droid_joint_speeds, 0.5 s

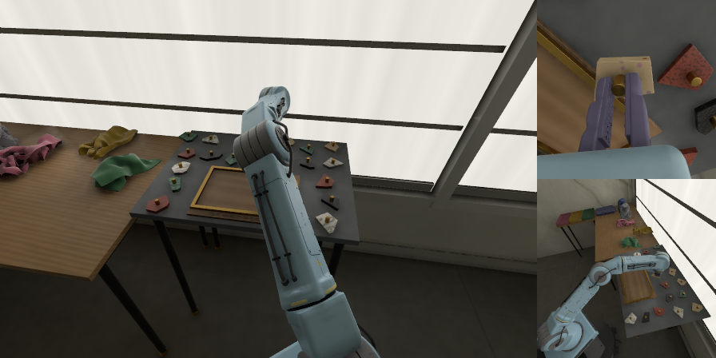R joints 3 59 -41 53 24 85 93, 738 -202 924, 23 10 -97, 39 -92 0, 12. Torso joints 449. Base. Head -27 40. Camera 16 146 1446, 68 -35 -64, -45 -89 0

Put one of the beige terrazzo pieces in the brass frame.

[-0.45, -0.40, -0.29, 1.05, 0.28, -0.58, 0.47, 0.89, -0.001, 0.000, 0.000, 0.000, 0.00, 0.00]
